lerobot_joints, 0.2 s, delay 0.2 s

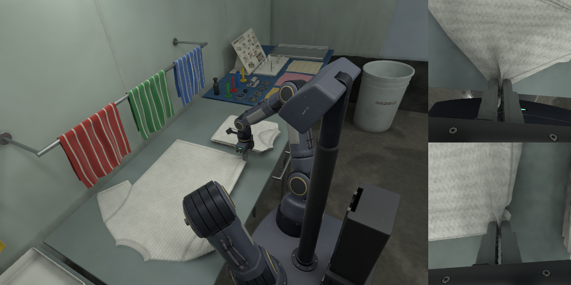R joints 11 22 -6 106 -23 49 -10, 419 -342 862, -1 0 -100, 13 -99 0, 4. L joints -38 12 -8 138 -23 43 57, 256 111 879, 0 0 -100, 13 -99 0, 4. Torso joints 455. Base. Camera -131 515 1772, 52 -59 -61, -80 -59 -11
{"right_j1.pos": 11.1, "right_j2.pos": 22.0, "right_j3.pos": -6.4, "right_j4.pos": 105.7, "right_j5.pos": -22.5, "right_j6.pos": 48.9, "right_j7.pos": -9.7, "right_grip.pos": 3, "left_j1.pos": -38.0, "left_j2.pos": 12.4, "left_j3.pos": -7.7, "left_j4.pos": 137.7, "left_j5.pos": -23.1, "left_j6.pos": 42.8, "left_j7.pos": 56.7, "left_grip.pos": 4, "t1.pos": 455.0, "forward.pos": 0.0, "left.pos": 0.0, "turn_left.pos": 0.0}

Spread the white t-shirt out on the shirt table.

{"right_j1.pos": 10.2, "right_j2.pos": 21.3, "right_j3.pos": -5.6, "right_j4.pos": 102.1, "right_j5.pos": -21.8, "right_j6.pos": 53.0, "right_j7.pos": -10.5, "right_grip.pos": 1, "left_j1.pos": -37.2, "left_j2.pos": 8.8, "left_j3.pos": -7.0, "left_j4.pos": 128.9, "left_j5.pos": -20.3, "left_j6.pos": 54.5, "left_j7.pos": 50.9, "left_grip.pos": 0, "t1.pos": 455.0, "forward.pos": 0.0, "left.pos": 0.0, "turn_left.pos": 0.0}
